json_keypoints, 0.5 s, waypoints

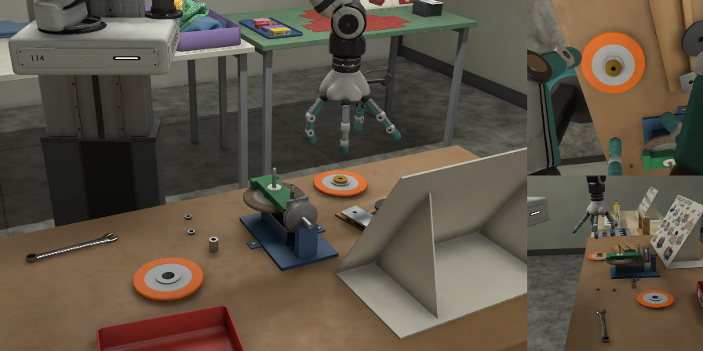R 172 593 131, 1 0 -100, 76 -65 0, 118, tips 0 -67 147, 113 -37 129, 39 55 147, -39 54 147, -112 -36 130. Camera 1439 381 664, -89 3 -45, 3 100 1
{"arm": {"points": [171.2, 592.6, 250.6, 119.3, 638.0, 130.4, 224.4, 548.0, 130.7], "thumb": [0.0, -66.8, 146.7], "index": [113.1, -36.9, 128.7], "middle": [39.5, 54.6, 147.1], "ring": [-39.5, 54.5, 147.0], "little": [-111.9, -36.2, 130.1]}}

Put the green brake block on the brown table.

{"arm": {"points": [225.4, 541.9, 297.2, 188.4, 583.1, 177.2, 262.4, 500.6, 177.3], "thumb": [0.0, -54.9, 146.7], "index": [112.6, -36.9, 128.4], "middle": [31.1, 42.9, 147.1], "ring": [-31.0, 42.5, 147.0], "little": [-113.5, -36.7, 129.2]}}
